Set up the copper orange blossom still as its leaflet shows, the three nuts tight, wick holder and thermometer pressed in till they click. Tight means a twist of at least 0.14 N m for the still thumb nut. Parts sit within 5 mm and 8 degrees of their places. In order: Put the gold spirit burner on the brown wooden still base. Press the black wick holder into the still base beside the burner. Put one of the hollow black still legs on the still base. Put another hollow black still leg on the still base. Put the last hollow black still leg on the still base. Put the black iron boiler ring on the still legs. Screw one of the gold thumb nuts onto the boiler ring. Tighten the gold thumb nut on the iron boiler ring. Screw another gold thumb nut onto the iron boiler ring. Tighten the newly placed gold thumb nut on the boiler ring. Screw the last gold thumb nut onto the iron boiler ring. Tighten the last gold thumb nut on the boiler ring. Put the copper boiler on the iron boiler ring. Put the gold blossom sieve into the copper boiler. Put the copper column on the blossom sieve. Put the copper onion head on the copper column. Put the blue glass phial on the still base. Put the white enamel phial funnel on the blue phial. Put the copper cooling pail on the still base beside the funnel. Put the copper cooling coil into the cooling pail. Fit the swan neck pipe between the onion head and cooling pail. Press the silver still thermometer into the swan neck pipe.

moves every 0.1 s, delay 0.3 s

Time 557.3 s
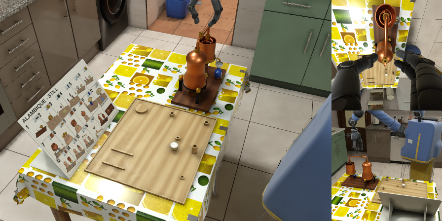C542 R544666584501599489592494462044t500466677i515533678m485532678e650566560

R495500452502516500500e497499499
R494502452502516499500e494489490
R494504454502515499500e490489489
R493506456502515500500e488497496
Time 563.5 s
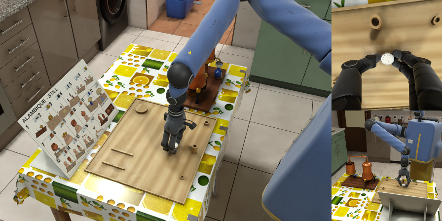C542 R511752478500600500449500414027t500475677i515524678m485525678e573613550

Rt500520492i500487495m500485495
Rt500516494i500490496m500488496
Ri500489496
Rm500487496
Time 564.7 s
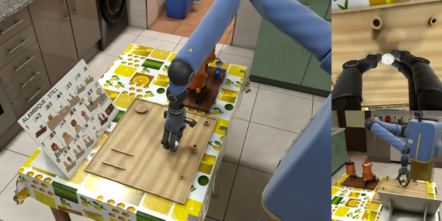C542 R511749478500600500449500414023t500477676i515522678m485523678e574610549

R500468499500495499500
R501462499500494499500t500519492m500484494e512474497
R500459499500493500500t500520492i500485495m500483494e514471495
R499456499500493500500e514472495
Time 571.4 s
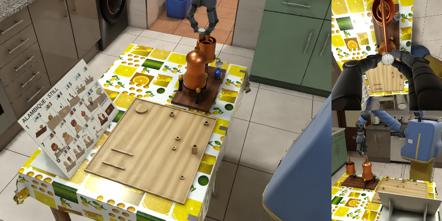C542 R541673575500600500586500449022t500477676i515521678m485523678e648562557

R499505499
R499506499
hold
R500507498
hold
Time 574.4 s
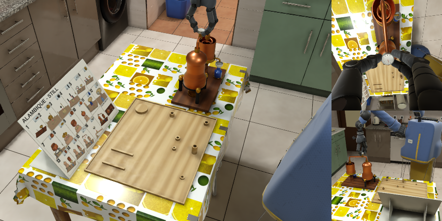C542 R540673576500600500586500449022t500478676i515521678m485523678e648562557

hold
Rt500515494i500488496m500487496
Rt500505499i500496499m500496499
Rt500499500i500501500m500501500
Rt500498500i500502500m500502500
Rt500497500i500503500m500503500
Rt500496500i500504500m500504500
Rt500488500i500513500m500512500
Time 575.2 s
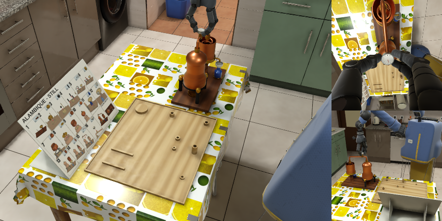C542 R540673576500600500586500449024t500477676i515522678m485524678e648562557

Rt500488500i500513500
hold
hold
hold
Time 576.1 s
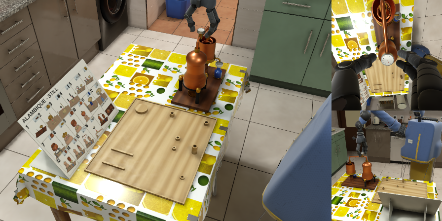C542 R540673576500600500586500449054t500461676i515538678m485538678e648562557

R500477499t500491500
R500474498e498489490
R502474495e500488489
R506476491
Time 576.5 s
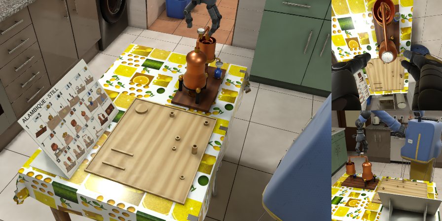C542 R540668576500600500586500449089t500443677i515555678m485555678e649560556

R515483483
R524490475
R530496470
R533498467e533499500
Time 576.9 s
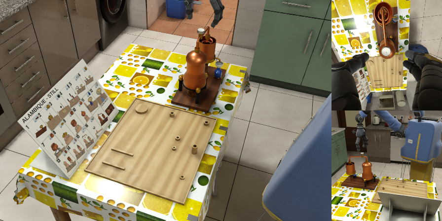C542 R541659575500600500586500449095t500440677i515558678m485558678e651555551

R534499466e533499499
R533498466e532502500
R534498467e532503501
R534498467e533504500
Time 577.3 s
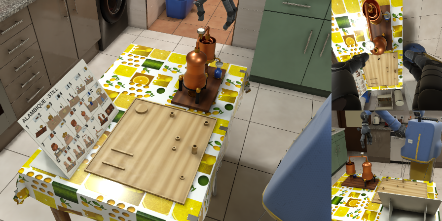C542 R554656562499600500586501449095t500440677i515558678m485558678e665554550

R532499469e530504500
R528500472e525505500
R522500477e520505501
R518500483e516505501
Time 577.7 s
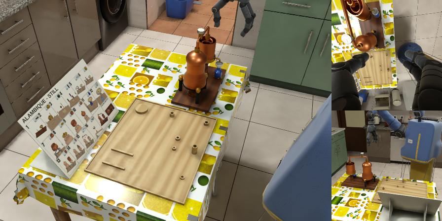C542 R569655548499600501586501449095t500440677i515558678m485558678e680554550

R512499489
R507499492
hold
hold
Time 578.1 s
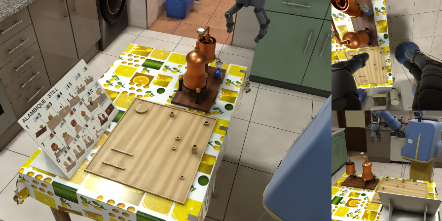C542 R580656539499600500586501449095t500440677i515558678m485558678e690555549

R500499498
hold
hold
hold
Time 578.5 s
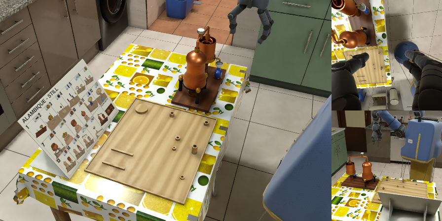C542 R582656537500600500586500449095t500440677i515558678m485558678e691556549

hold
hold
hold
hold
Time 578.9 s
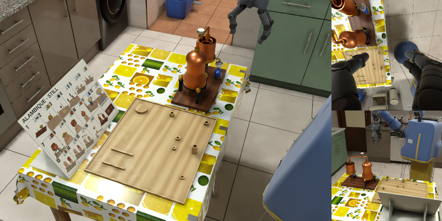C542 R582656537500600500586500449095t500440677i515558678m485558678e691556549

hold
hold
hold
hold
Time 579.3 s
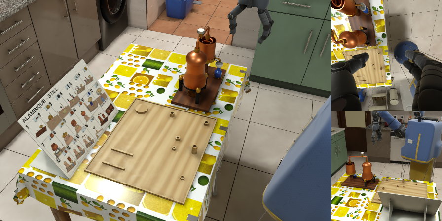C542 R582656537500600500586500449095t500440677i515558678m485558678e691556549

done
